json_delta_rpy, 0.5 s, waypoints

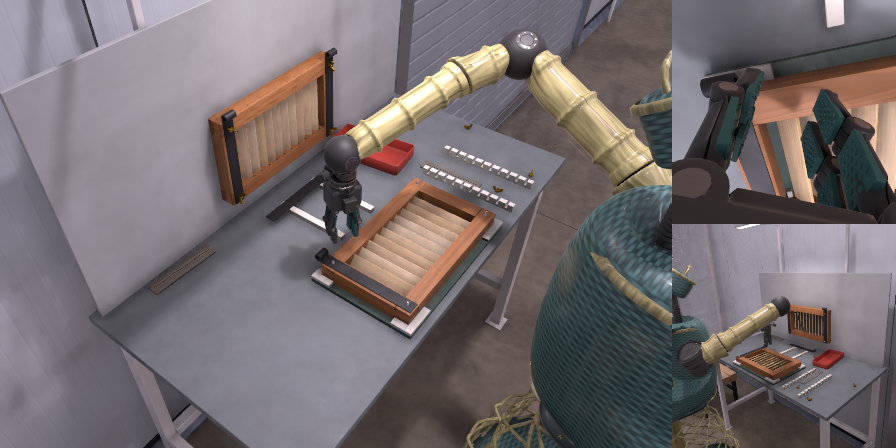R 676 192 108, 0 1 -100, -29 -96 0, 45. Base. Camera -108 895 1127, 55 -48 -69, -66 -75 0

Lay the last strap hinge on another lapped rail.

{"arm": {"position": {"x": 139.8, "y": -43.3, "z": -0.3}, "rotation": {"roll": 0.0, "pitch": -0.3, "yaw": -32.2}}}
